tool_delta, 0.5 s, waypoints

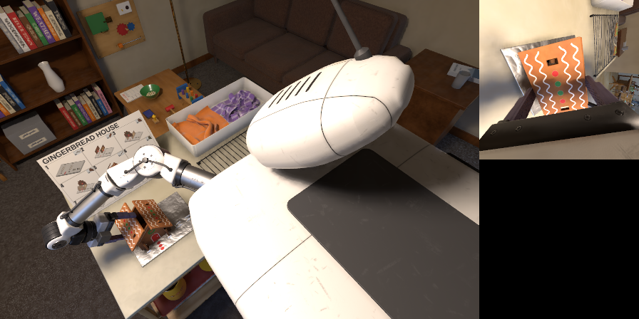R -444 890 431, 55 71 45, 54 -71 46, 96. Base. Camera 1816, -3 77 63, 100 4 0

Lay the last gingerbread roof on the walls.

R497500511500500500497 B499500500
